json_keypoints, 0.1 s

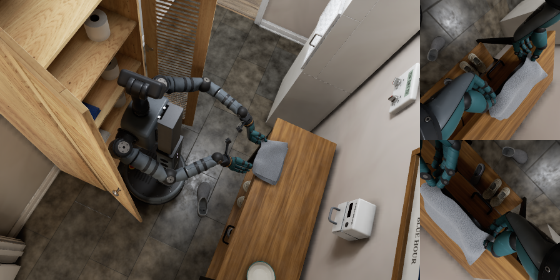R -566 -263 817, -100 3 -9, 9 24 -97, 8, tips 16 36 123, 21 60 125, 4 59 124, -13 55 122, -28 57 109. L -539 -87 830, -99 -14 -8, -13 37 92, 0, tips 15 -41 124, 21 -54 125, 4 -54 126, -13 -54 121, -27 -55 109. Camera -346 549 2402, 4 -39 -92, -91 -39 13
{"right": {"points": [-446.1, -267.0, 828.2, -566.9, -266.4, 831.1, -564.2, -259.5, 803.7], "thumb": [15.9, 36.3, 123.3], "index": [21.0, 60.2, 125.5], "middle": [4.2, 59.1, 124.4], "ring": [-12.6, 54.7, 121.8], "little": [-28.0, 56.6, 109.1]}, "left": {"points": [-420.4, -70.1, 839.9, -540.0, -83.3, 839.1, -537.4, -90.8, 820.7], "thumb": [14.8, -40.7, 124.5], "index": [21.0, -53.5, 125.3], "middle": [3.9, -54.0, 126.1], "ring": [-12.8, -53.7, 121.5], "little": [-27.4, -55.2, 109.2]}}

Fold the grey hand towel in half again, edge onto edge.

{"right": {"points": [-446.1, -266.9, 828.0, -566.5, -265.4, 826.8, -564.6, -260.6, 807.5], "thumb": [16.0, 47.3, 119.4], "index": [20.5, 51.3, 122.5], "middle": [4.3, 57.0, 123.5], "ring": [-12.6, 54.6, 121.8], "little": [-27.9, 56.6, 109.1]}, "left": {"points": [-406.3, -64.6, 830.9, -526.1, -77.6, 831.1, -523.2, -85.8, 810.7], "thumb": [14.8, -36.5, 124.5], "index": [21.0, -56.4, 125.8], "middle": [3.9, -57.2, 125.6], "ring": [-12.8, -57.3, 121.4], "little": [-27.4, -59.9, 109.2]}}
